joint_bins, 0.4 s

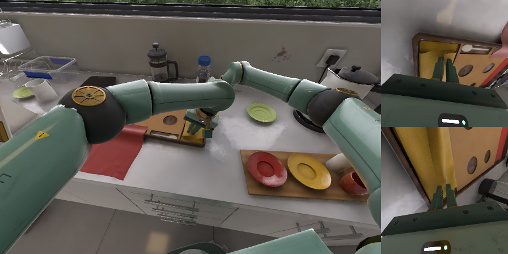R joints 86 36 -82 64 -95 62 -151, 682 -186 39, 32 51 -80, 33 73 60, 10. L joints 102 -22 -110 54 120 -107 86, 519 -96 36, 23 30 -92, 38 85 37, 9. Torso joints 271. Base. Head -12 48. Camera 171 -17 454, 65 -14 -74, -21 -98 0

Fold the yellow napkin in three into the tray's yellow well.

128 130 128 130 128 128 128 41 128 126 129 126 129 127 128 43 128 128 128 128 128 128
